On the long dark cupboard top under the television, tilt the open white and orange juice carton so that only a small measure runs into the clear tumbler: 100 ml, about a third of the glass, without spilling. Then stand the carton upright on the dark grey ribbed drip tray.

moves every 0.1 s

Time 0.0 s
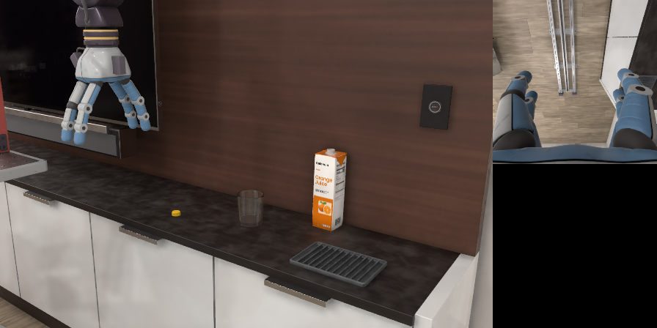C514 R437538476500600500560500580126t518426647i518574647m482574647r482426647e363422503

hold
B503500500
B511500500
B523500500
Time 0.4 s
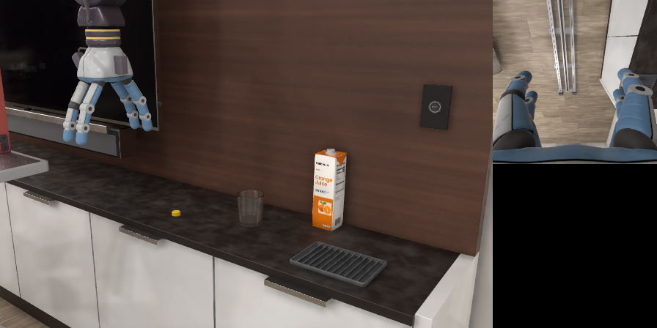C514 R439538475500600500560500580126t518426647i518574647m482574647r482426647e364422502

B535500500
B546500500
B554500500
B561500500
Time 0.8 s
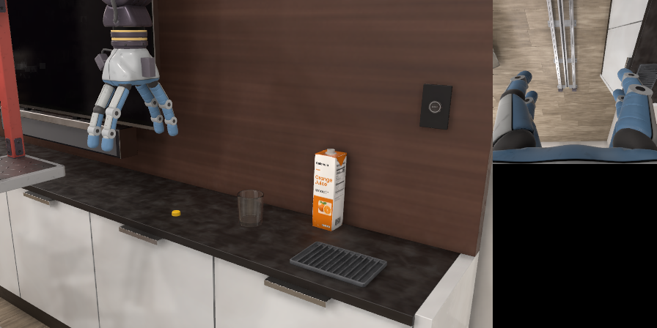C514 R454538463500600500560500580126t518426647i518574647m482574647r482426647e378422491

B566501501
B570501501
B570500501
B569499500
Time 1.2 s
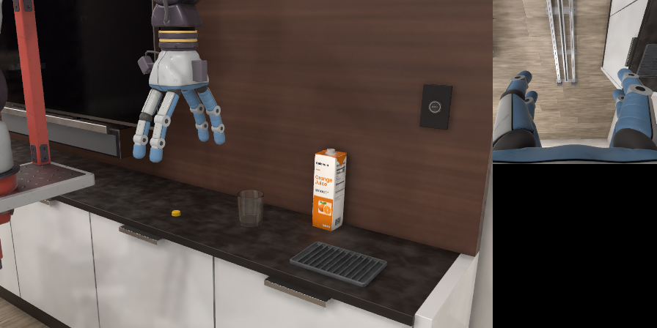C514 R477538447500600500559500580126t518426647i518574647m482574647r482426647e400422475

B565500500
B560501500
B553500500
B544499500
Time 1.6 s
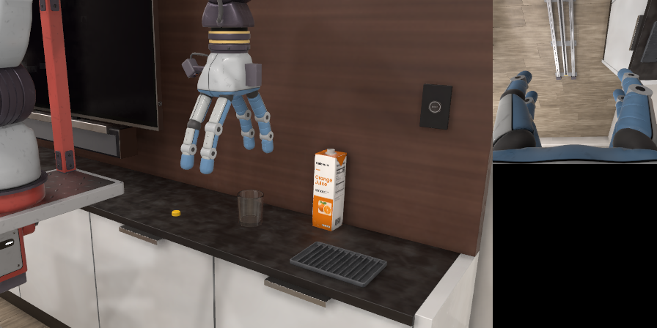C514 R497538432500600500559500580126t518426647i518574647m482574647r482426647e421422460

B534500500
B522501500
B511500500
hold
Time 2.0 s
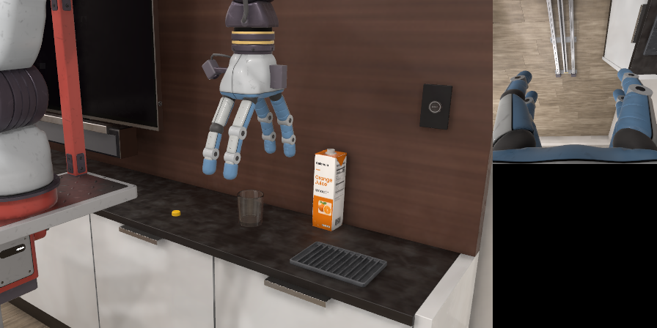C514 R503538428500600500559500580126t518426647i518574647m482574647r482426647e429422454

hold
hold
hold
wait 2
R502502501499499500500
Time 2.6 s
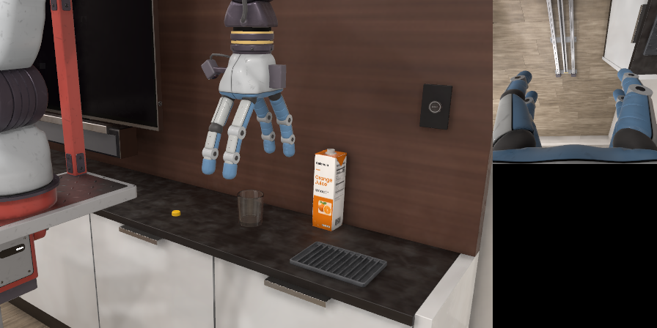C514 R503538428500600500559500580126t518426647i518574647m482574647r482426647e429422454

R505507502498496499500
R509512503497492497500
R513518505496489496500
R517522508495485495500
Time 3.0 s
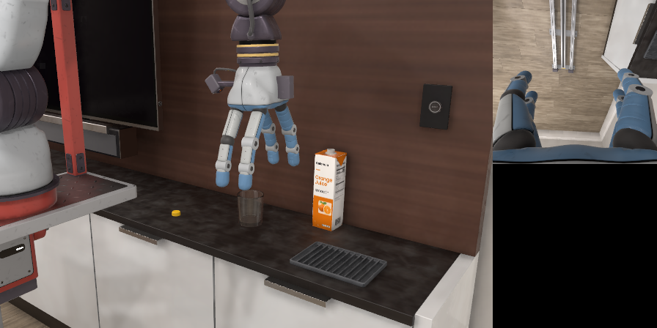C514 R508543429504600496549502587126t518426647i518574647m482574647r482426647e432423454

R520527512494482494500
R523530517493478493500
R525534522492475492500
R527535529492472491500
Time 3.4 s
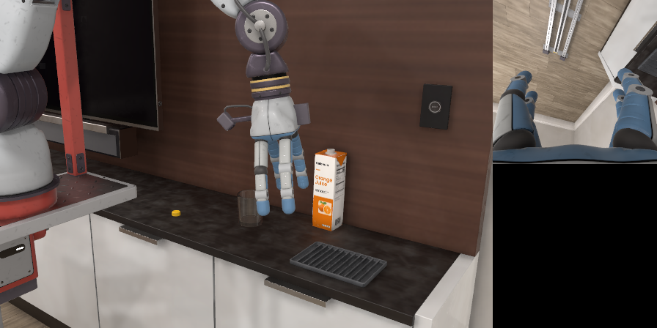C514 R516554435515598489524507597126t518426647i518574647m482574647r482426647e440427457

R526536537493469490500
R525537545494466489500
R523536553496465487500
R522534561498467486500
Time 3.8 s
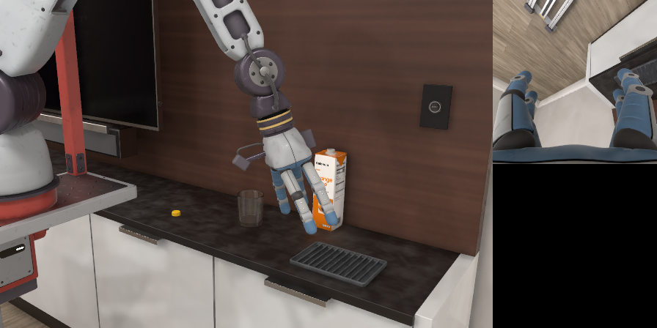C514 R528571456536593494474516595126t518426647i518574647m482574647r482426647e451433462

R522529568502472484500
R520525574506476484500
R515520578510479484500
R508517580513481485500
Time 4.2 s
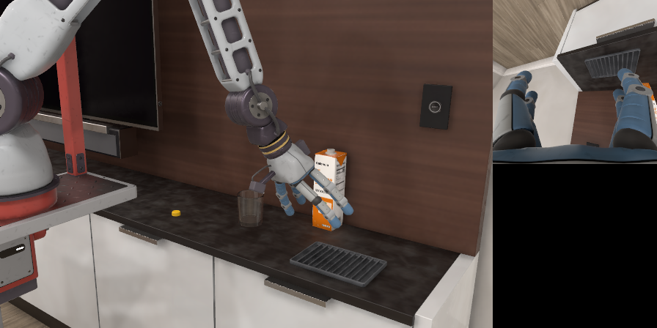C514 R536580487554583517448517584126t518426647i518574647m482574647r482426647e462441472

R500514579515482487500
R493511575515483489500
R488507570515484491500
R484505564515485493500
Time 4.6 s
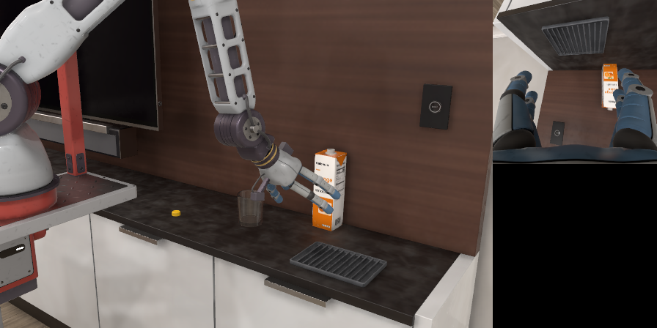C514 R534583515558570542433511574126t518426647i518574647m482574647r482426647e469449483

R481503556515487494500
R480502547513489496500
R482501538511491497500
R485500529509493498500
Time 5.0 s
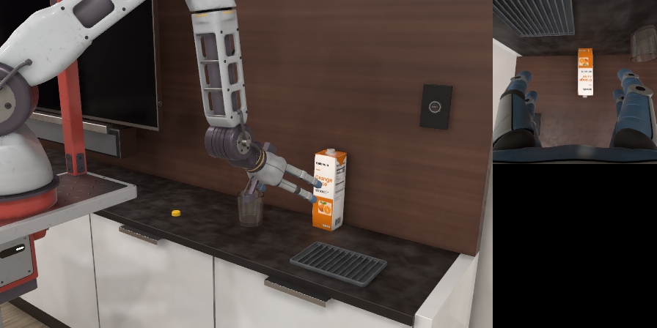C514 R525584537553557563422503563126t518426647i518574647m482574647r482426647e472455491

R489500520507495499500
R493499511504497499500
R497500505502498500500
hold
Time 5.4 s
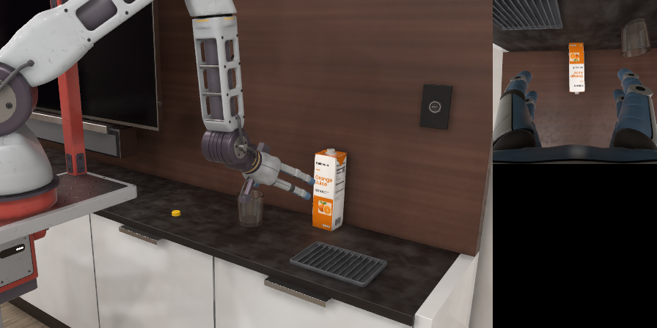C514 R522584541551553568420500560126t518426647i518574647m482574647r482426647e473458493

hold
hold
R501501500t500502500i500499500m500499500r500501500
R502503502501500499500t500505500i500495500m500495500r500505500
R503505504502500498500t500508500i500492500m500492500r500508500
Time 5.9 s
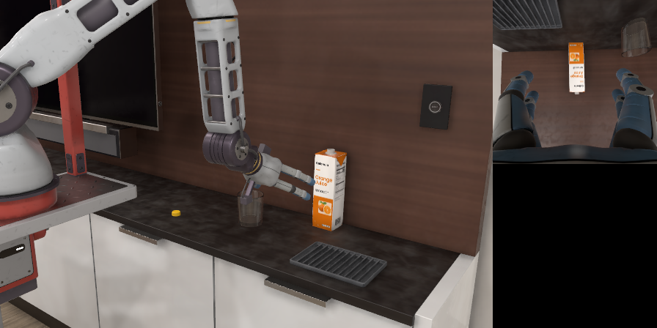C514 R523584542551552568420500560126t518429647i518572647m482572647r482428647e474458493

R503507505503500498500t500510500i500490500m500490500r500510500
R504509507504500497500t500510500i500490500m500490500r500510500
R506512509505500496500t500508500i500496500m500496500r500504500
R508513511506500495500i500496500m500496500r500504500
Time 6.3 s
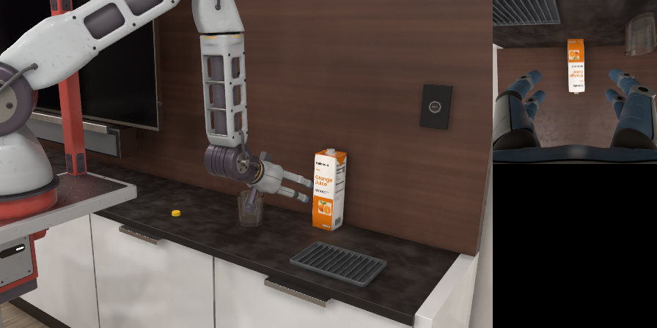C514 R524588545553547571420500559103t518441647i518560647m482560647r482440647e478465495

R509514512507500495500t500497500i500499500m500499500r500501500
R510515515507500495500t500503501i500485501m500485501r500515501
R511517517508500494500t500498500i500500499m500500499r500500499
R513517519509500493500t500502499i500500499m500500499r500500499
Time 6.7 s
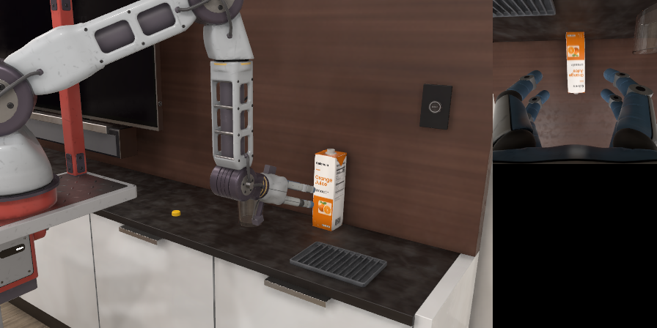C514 R529593551555535575419500559093t518442648i518552648m482552648r482448648e483477500

R514517520510500493500
R515515520509500493500
R515514520509501493500
R515512521508501493500
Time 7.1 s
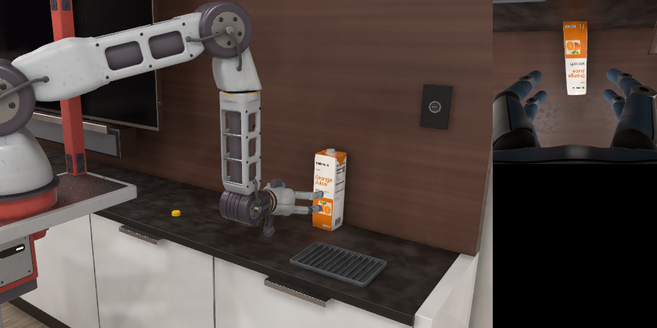C514 R536600560559518579420500560097t518443646i518557646m482557646r482443646e487493505

R515512521508500494500
R515509522507500495500
R516508522507500495500
R517506523506500496500
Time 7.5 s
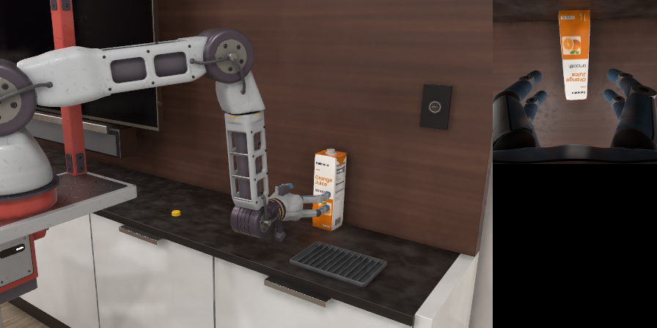C514 R542603569559505580419500559098t518443646i518557646m482557646r482443646e488506511

R518506523505500496500
R518503525
R519503524502501499500
R518502524
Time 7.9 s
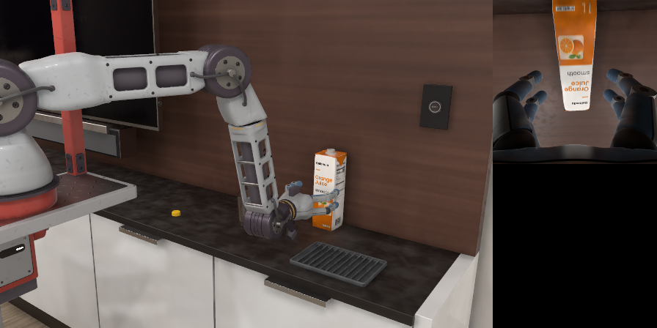C514 R550605580559500580420500559098t518443646i518557646m482557646r482443646e487514515

R516503522
R515501520
R513500519499500500500
R512499517
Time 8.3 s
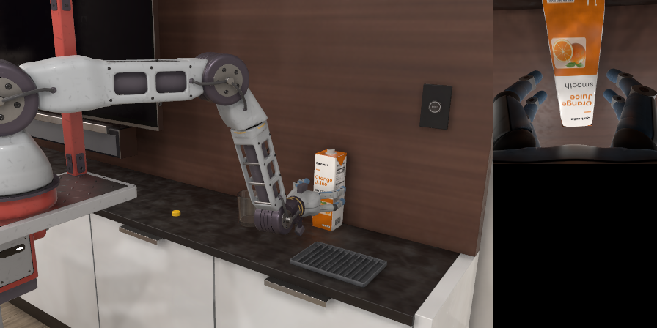C514 R556605588559500580420500559098t518443646i518557646m482557646r482443646e485518519

R511499514
R509500511
R507500509
R505501506
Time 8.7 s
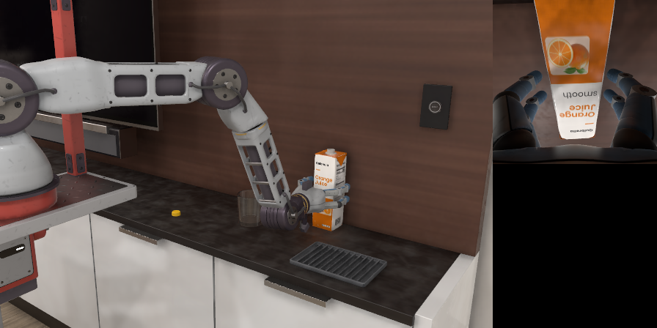C514 R559605592559500580420500559098t518443646i518557646m482557646r482443646e484521520

R503500504
hold
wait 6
Rt500503500i500496500m500496500r500504500
Rt500505500i500494500m500494500r500506500
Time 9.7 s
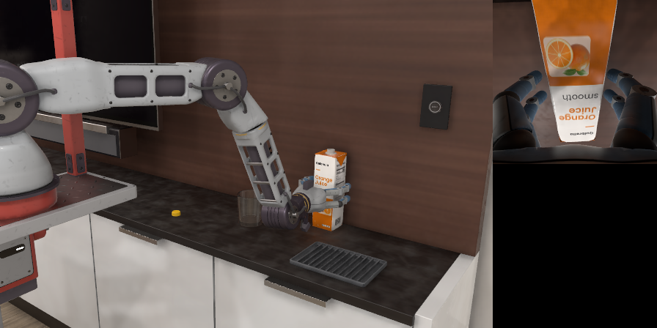C514 R559605593560500580420500560096t518443646i518556646m482556646r482444646e484521520

hold
Rt500503500i500494500m500494500r500506500
Rt500502500i500494500m500494500r500506500
Rt500502500i500494500m500494500r500506500
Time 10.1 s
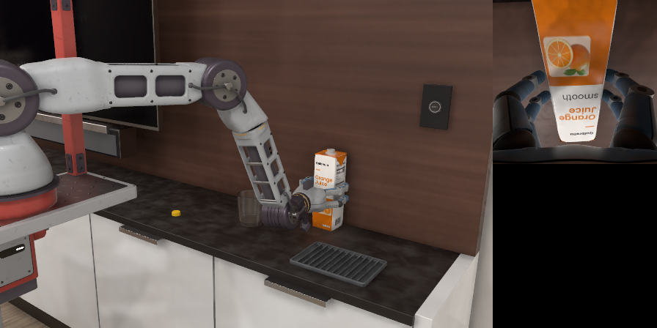C514 R559605593560500580420500560084t518448646i518549646m482549646r482451646e484521520

Rt500503500i500494500m500494500r500506500
Rt500504500i500494500m500494500r500506500
Rt500505500i500495500m500495500r500505500
Rt500505500i500495500m500495500r500505500
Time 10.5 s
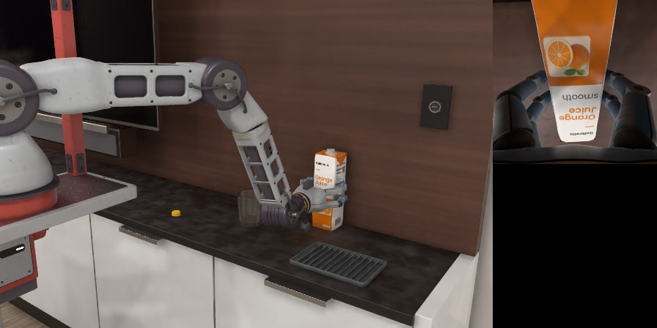C514 R559605593560500580420500560074t518452646i518543646m482543646r482458646e484521521

Rt500504500i500500501m500500501r500505500
Rt500505500r500505500
Rt500505500r500500501
Rt500505500r500499500
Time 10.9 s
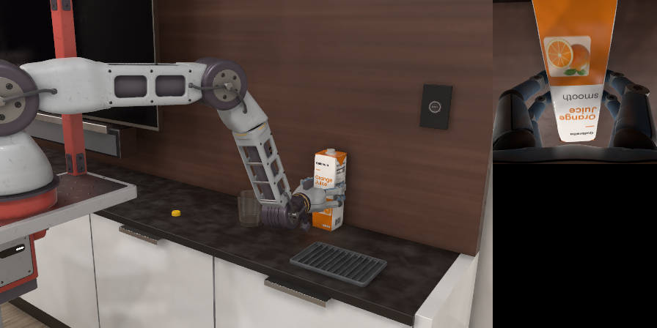C514 R560605593560500580420500560069t518459646i518543647m482543647r482461647e484521520

Rt500505500i500501499m500500499
Rt500505500
Ri500493499m500493499r500507499
Rt500512498i500480498m500480498r500520497
Rt500520496i500469494m500469494r500530493
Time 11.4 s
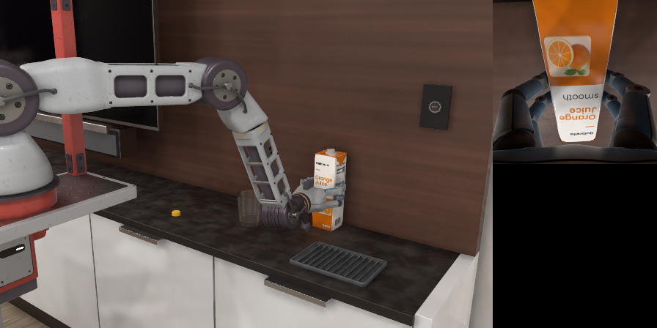C514 R560605593560500580420500560065t518462646i518543646m482542646r482462646e484521520

Rt500522495i500469493m500468493r500530492
Rr500530492
Rm500470493
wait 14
R500499500
R500498500
R500495500
R499492500
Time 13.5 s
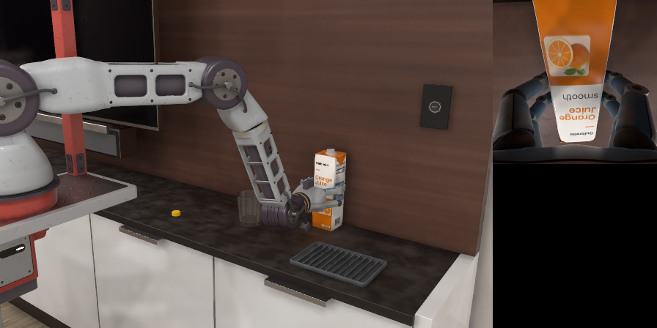C514 R559605593560501580420500560061t519463646i518540646m482540646r482463646e484521521

R499488499
R499486499
R499483499
R498481499
